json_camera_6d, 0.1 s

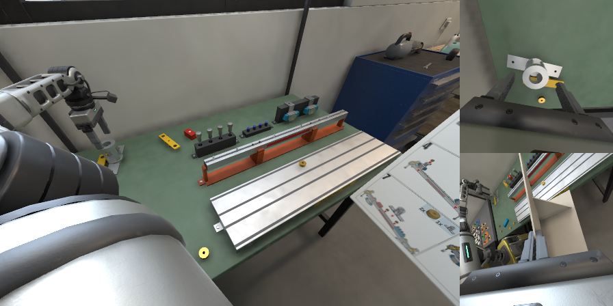R 490 22 158, -56 24 79, 83 16 54, 3. L -457 -55 638, 2 75 66, 25 63 -73, 84. Base. Head 43 43. Camera 508, 0 -73 -68
{"right": {"position": [0.490, 0.022, 0.158], "rotation": [0.003, -0.957, 0.289, 0.828, 0.165, 0.536], "gripper": 0.003}, "left": {"position": [-0.457, -0.055, 0.638], "rotation": [0.968, -0.179, 0.179, 0.252, 0.634, -0.731], "gripper": 0.084}, "base": [0.000, 0.000, 0.000], "head": [0.749, 0.749]}

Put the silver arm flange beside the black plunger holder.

{"right": {"position": [0.489, 0.021, 0.157], "rotation": [0.006, -0.957, 0.291, 0.826, 0.168, 0.538], "gripper": 0.000}, "left": {"position": [-0.457, -0.053, 0.639], "rotation": [0.968, -0.177, 0.177, 0.250, 0.635, -0.731], "gripper": 0.084}, "base": [0.000, 0.000, 0.000], "head": [0.748, 0.749]}
